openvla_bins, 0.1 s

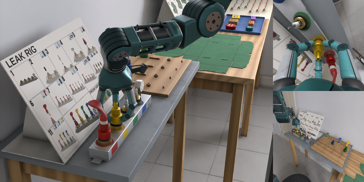R -56 67 1129, 0 90 43, 7 43 -90, 28, tips 0 -22 151, 19 11 152, -20 12 152. Base. Camera 605, 0 -90 -43

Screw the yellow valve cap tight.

128 128 129 128 134 130 22 128 128 128 128 128 128 128 128 128 128 128 128
